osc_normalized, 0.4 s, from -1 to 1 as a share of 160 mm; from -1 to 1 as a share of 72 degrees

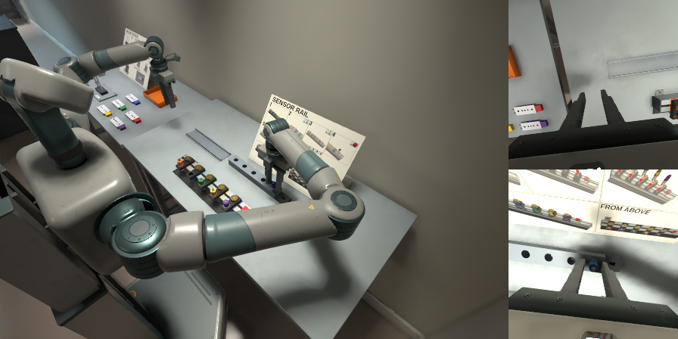R 568 -156 51, 0 0 -100, 0 -100 0, 40. L 526 481 158, 0 0 -100, 0 -100 0, 38. Base. Camera 51 -587 814, 49 51 -71, 71 -70 -1

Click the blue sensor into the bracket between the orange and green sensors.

[0.001, -0.003, 0.000, 0.000, 0.000, 0.000, 1.00, 0.000, 0.000, 0.000, 0.000, 0.000, 0.000, 0.41, 0.000, 0.000, 0.000]
